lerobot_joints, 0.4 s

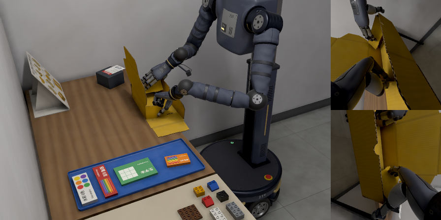R joints 11 26 -45 122 -19 -87 10, 462 -171 858, 27 -56 -78, 91 42 1, 96, tips 18 -21 118, 21 116 118, 4 116 120, -12 117 116, -28 114 95. L joints 21 26 -38 100 47 -51 -58, 536 61 825, 51 -3 -86, -10 99 -9, 0, tips 8 -31 121, 19 -40 121, 6 -45 62, -11 -43 56, -22 -42 51. Torso joints 726. Base. Camera 1060 1441 1733, -32 -79 -52, -91 40 -5
{"right_j1.pos": 11.5, "right_j2.pos": 25.8, "right_j3.pos": -45.2, "right_j4.pos": 122.3, "right_j5.pos": -19.3, "right_j6.pos": -87.2, "right_j7.pos": 9.6, "right_grip.pos": 100, "right_thumb_x.pos": 17.8, "right_thumb_y.pos": -21.0, "right_thumb_z.pos": 118.0, "right_index_x.pos": 21.1, "right_index_y.pos": 116.1, "right_index_z.pos": 117.9, "right_middle_x.pos": 4.3, "right_middle_y.pos": 116.1, "right_middle_z.pos": 119.7, "right_ring_x.pos": -12.5, "right_ring_y.pos": 117.1, "right_ring_z.pos": 116.1, "right_little_x.pos": -28.4, "right_little_y.pos": 113.8, "right_little_z.pos": 95.4, "left_j1.pos": 21.4, "left_j2.pos": 25.6, "left_j3.pos": -37.8, "left_j4.pos": 99.7, "left_j5.pos": 47.4, "left_j6.pos": -51.4, "left_j7.pos": -57.9, "left_grip.pos": 0, "left_thumb_x.pos": 7.8, "left_thumb_y.pos": -31.4, "left_thumb_z.pos": 121.5, "left_index_x.pos": 18.8, "left_index_y.pos": -39.5, "left_index_z.pos": 121.3, "left_middle_x.pos": 6.5, "left_middle_y.pos": -45.4, "left_middle_z.pos": 62.3, "left_ring_x.pos": -10.6, "left_ring_y.pos": -42.8, "left_ring_z.pos": 56.1, "left_little_x.pos": -22.3, "left_little_y.pos": -41.5, "left_little_z.pos": 50.5, "t1.pos": 725.8, "forward.pos": 0.0, "left.pos": 0.0, "turn_left.pos": 0.0}

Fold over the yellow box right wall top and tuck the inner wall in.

{"right_j1.pos": 11.4, "right_j2.pos": 38.3, "right_j3.pos": -43.3, "right_j4.pos": 124.5, "right_j5.pos": -4.7, "right_j6.pos": -70.3, "right_j7.pos": 2.0, "right_grip.pos": 100, "right_thumb_x.pos": 16.0, "right_thumb_y.pos": -22.0, "right_thumb_z.pos": 117.2, "right_index_x.pos": 21.0, "right_index_y.pos": 116.8, "right_index_z.pos": 117.7, "right_middle_x.pos": 4.8, "right_middle_y.pos": 112.1, "right_middle_z.pos": 121.0, "right_ring_x.pos": -12.5, "right_ring_y.pos": 117.3, "right_ring_z.pos": 116.1, "right_little_x.pos": -28.0, "right_little_y.pos": 113.3, "right_little_z.pos": 95.8, "left_j1.pos": 21.4, "left_j2.pos": 25.3, "left_j3.pos": -38.4, "left_j4.pos": 97.6, "left_j5.pos": 48.5, "left_j6.pos": -50.9, "left_j7.pos": -59.3, "left_grip.pos": 0, "left_thumb_x.pos": 18.7, "left_thumb_y.pos": -63.0, "left_thumb_z.pos": 108.0, "left_index_x.pos": 24.5, "left_index_y.pos": -12.6, "left_index_z.pos": 101.7, "left_middle_x.pos": 6.5, "left_middle_y.pos": -45.0, "left_middle_z.pos": 62.7, "left_ring_x.pos": -10.8, "left_ring_y.pos": -43.0, "left_ring_z.pos": 56.1, "left_little_x.pos": -21.9, "left_little_y.pos": -41.5, "left_little_z.pos": 50.4, "t1.pos": 725.1, "forward.pos": -0.1, "left.pos": 0.0, "turn_left.pos": 0.0}
